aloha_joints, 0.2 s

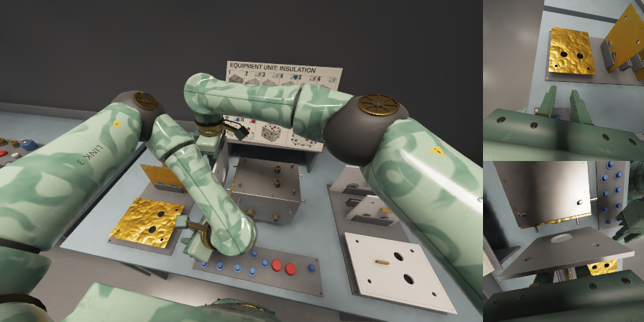R joints 102 -19 -100 54 134 -102 11, 451 150 217, 0 0 -100, -100 -4 0, 31. L joints 98 6 -130 126 127 -121 64, 272 192 98, 12 70 -71, 99 -17 0, 28. Torso joints 391. Base. Camera 128 15 574, 69 12 -71, 18 -98 0
[1.709, 0.102, -2.275, 2.200, 2.210, -2.116, 1.108, 0.25, 1.780, -0.330, -1.738, 0.944, 2.342, -1.781, 0.199, 0.28, 0.391, 0.000, 0.000, 0.000]

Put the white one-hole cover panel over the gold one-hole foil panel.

[1.709, 0.102, -2.275, 2.200, 2.210, -2.115, 1.109, 0.25, 1.772, -0.328, -1.743, 0.946, 2.333, -1.772, 0.204, 0.19, 0.391, 0.000, 0.000, 0.000]
